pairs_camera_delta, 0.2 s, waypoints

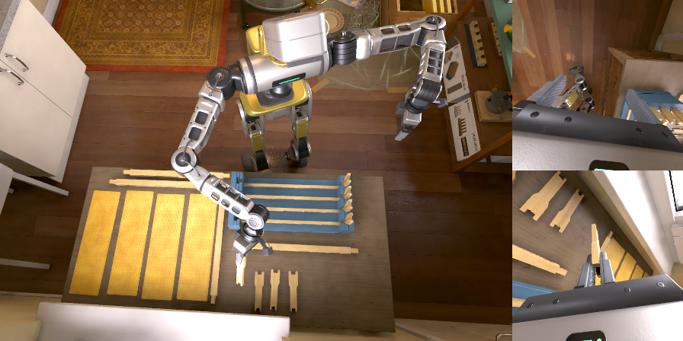R -53 308 1092, -28 78 55, -55 34 -76, 10. L 524 -173 1139, 4 33 94, -22 92 -31, 110. Base. Camera 1293, -5 -33 -94

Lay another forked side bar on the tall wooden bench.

R: position x=+0 y=+26 z=+11 rotation rx=-3.0 ry=-7.4 rz=-3.7 grip=-9 | L: position x=+0 y=+0 z=+0 | base forward=+0 left=+0 turn_left=+0.0
